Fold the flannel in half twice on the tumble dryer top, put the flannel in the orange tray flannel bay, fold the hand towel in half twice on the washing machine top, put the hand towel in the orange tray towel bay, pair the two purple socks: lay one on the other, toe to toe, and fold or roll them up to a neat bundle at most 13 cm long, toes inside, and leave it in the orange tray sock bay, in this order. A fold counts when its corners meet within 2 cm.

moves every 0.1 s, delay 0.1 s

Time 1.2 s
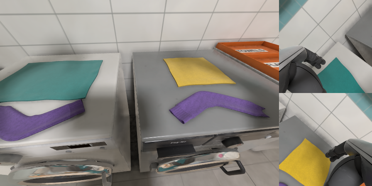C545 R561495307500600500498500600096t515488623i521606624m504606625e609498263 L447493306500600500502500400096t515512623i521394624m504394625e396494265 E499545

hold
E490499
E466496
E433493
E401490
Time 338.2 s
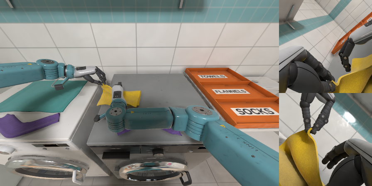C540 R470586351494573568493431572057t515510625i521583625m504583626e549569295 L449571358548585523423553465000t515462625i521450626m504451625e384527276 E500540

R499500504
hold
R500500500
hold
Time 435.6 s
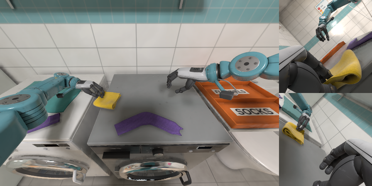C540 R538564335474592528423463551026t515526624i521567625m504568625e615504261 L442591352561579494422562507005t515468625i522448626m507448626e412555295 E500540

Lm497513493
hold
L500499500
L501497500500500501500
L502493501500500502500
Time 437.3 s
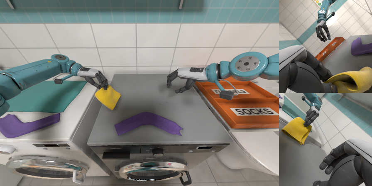C540 R538564335474592528423463551026t515526624i521567625m504568625e615504261 L452573352547588497412547505005t516468626i522448626m509448626e397538289 E500540

L511486500500499505500
L512486499500499505500
L512486499500499505500
L513486499500499505500e505483501
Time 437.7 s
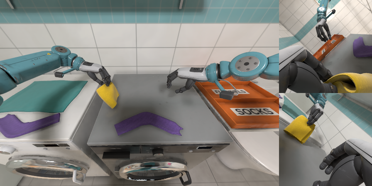C540 R538564335474592528423463551026t515526624i521567625m504568625e615504261 L457567351540592498409540504005t516468626i522449626m509448626e398533289 E500540

L513486500500499505500
L511487500501499505500
L509488499501499504500
L507491499500499503500
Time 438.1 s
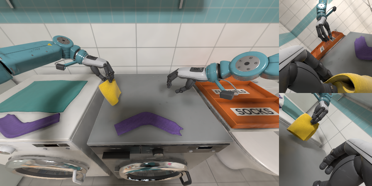C540 R538563335474592528423463551026t515526624i521567625m504568625e615504261 L461562351533594499406533503005t516469626i522449626m509448626e400526289 E500540

L506493500500499502500
L504496500
L502498500500500501500
hold
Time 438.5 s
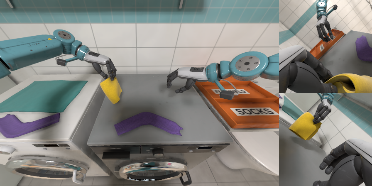C540 R538563335474592528422463551026t515526624i521567625m504568625e615504261 L464559351531595500405531502005t516469626i522449626m509449626e401524289 E500540

hold
hold
hold
hold
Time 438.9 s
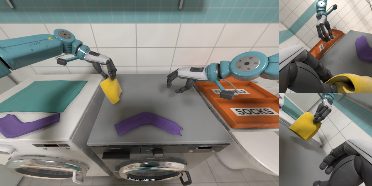C540 R538563335474592528422463551026t515526624i521567625m504568625e615504261 L464559351531595499405531502005t516469626i522449626m509449626e401524289 E500540

hold
hold
hold
hold
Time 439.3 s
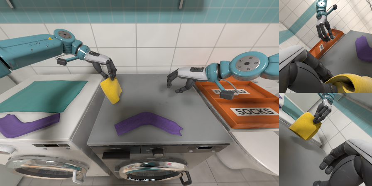C540 R538563335474592528423463551026t515526624i521567625m504568625e615504261 L464559351531595499405531502005t516469626i522449626m509449626e401524289 E500540

hold
hold
hold
hold
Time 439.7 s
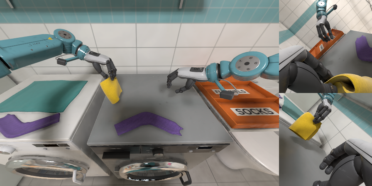C540 R538563335474592528423463551026t515526624i521567625m504568625e615504261 L464559351531595499405531502005t516469626i522449626m509449626e401524289 E500540

L498502500500500497500
L497505500500500494500
L495509500500500492500
L494512501499500489500
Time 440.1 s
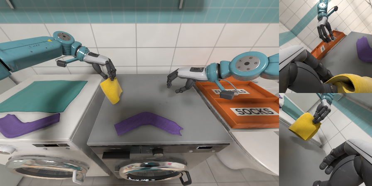C540 R538563335474592528423463551026t515526624i521567625m504568625e615504261 L463561351536593499407536502005t516469626i522449626m509449626e399528289 E500540

L493514501499500487500
L491516501500500486500
L491516500500500489500
L492516500500500492500
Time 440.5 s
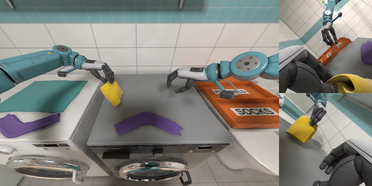C540 R538563335474592528423463551026t515526624i521567625m504568625e615504261 L460566351552585499415552502005t516468626i522448626m509448626e396537288 E500540

L492515500500500494500
L491514500500500494500
L491514501500500494500
L491515501499500495500
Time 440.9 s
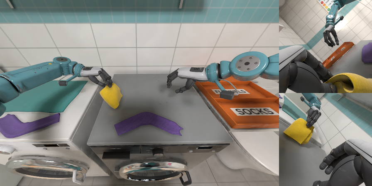C540 R538563335474592528423463551026t515526624i521567625m504568625e615504261 L457572351560580499420560502005t516468625i522448626m509448627e395543287 E500540

L492514501499500496500m496514492
L492513500
L491513500500500499500
L490513500500500499500
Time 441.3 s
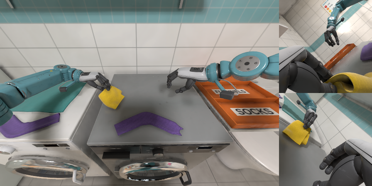C540 R538563335474592528423463551026t515526624i521567625m504568625e615504261 L453578352564577498423564501005t515468625i522448626m508448627e396548288 E500540

L490514501500500498500
L490513501
L490513500500501499500
L490512500500500499500
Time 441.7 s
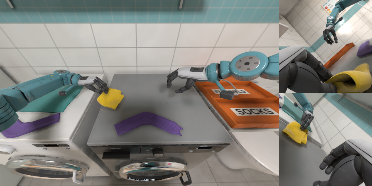C540 R538563335474592528423463551026t515526624i521567625m504568625e615504261 L449584352565576498424566502005t515467625i522448626m507447627e397551288 E500540

L491512501500500499500
L492510501500500499500
L494508500
L495506500
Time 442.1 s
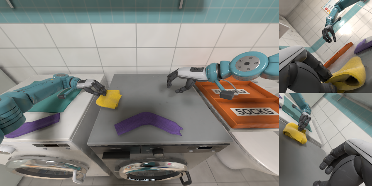C540 R538563335474592528423463551026t515526624i521567625m504568625e615504261 L445588352567574498426567502005t515468625i522448626m507448627e400554289 E500540

hold
hold
hold
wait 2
L500496501500500501500
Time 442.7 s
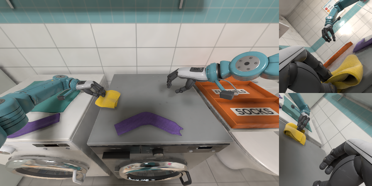C540 R538563335474592528422463551026t515526624i521567625m504568625e615504261 L445589352567575498426567502005t515468625i522448626m507448627e400555289 E500540

L502491501500500503500
L505485500501500505500
L507481500501500506500
L510477500500500507500
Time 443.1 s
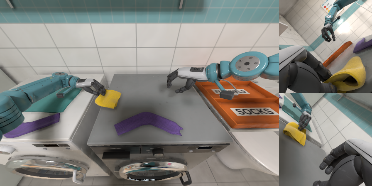C540 R538563335474592528423463551026t515526624i521567625m504568625e615504261 L446585352563578499422563502005t515468625i522448626m507448627e397550288 E500540

L513474500500500507500
L515473500500500506500
L516474501500500504500
L517476501500500502500
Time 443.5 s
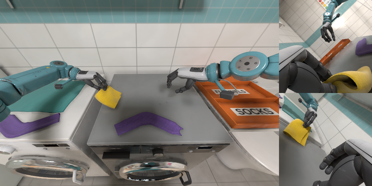C540 R538563335474592528423463551026t515526624i521567625m504568625e615504261 L451574352555584499416555502005t515468625i522448626m507448627e396541288 E500540

L517478501501500502500e503483501
L519480500501500502500
L521481500500500502500
L523486501
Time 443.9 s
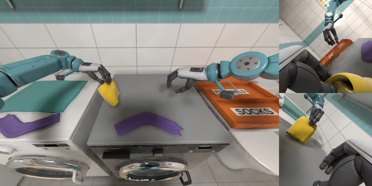C540 R538563335474592528423463551026t515526624i521567625m504568625e615504261 L459565353552585499415552502005t515468625i522448626m507448626e398535289 E500540

L526490501500500501500
L527494501500500499500
L528497500500500497500
L528499499500500495500
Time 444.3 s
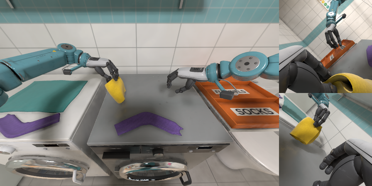C540 R538564335474592528423463551026t515526624i521567625m504568625e615504261 L470562353552585499415552502005t515468625i522448626m507448626e402534291 E500540

L528499498500500495500
L525500498500500496500
L521501499500499497500
L516500500500499497500
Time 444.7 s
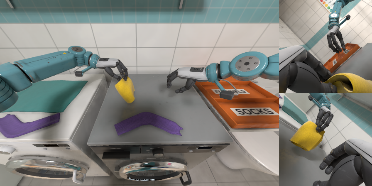C540 R538564335474592528422463551026t515526624i521567625m504568625e615504261 L481561352557582499418557502005t515468625i522448626m507448626e405536293 E500540

L511500500
L505500500
hold
hold
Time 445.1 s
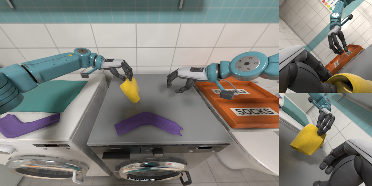C540 R538564335474592528422463551026t515526624i521567625m504568625e615504261 L485561352559581499419559501005t515468625i522448626m507448626e406536294 E500540

hold
hold
hold
hold
